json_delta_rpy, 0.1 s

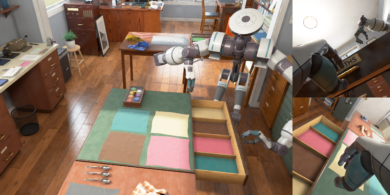R 642 -248 984, -1 0 -100, 94 34 0, 34, tips 21 31 153, 30 85 154, 6 85 154. L 697 199 711, 31 -91 -27, -9 26 -96, 34, tips 21 -31 153, 30 -85 154, 5 -86 154. Base. Camera 2082 96 1849, -75 -37 -55, -44 90 0

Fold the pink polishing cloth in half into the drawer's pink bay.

{"left": {"position": {"x": -0.3, "y": 0.8, "z": 0.6}}}
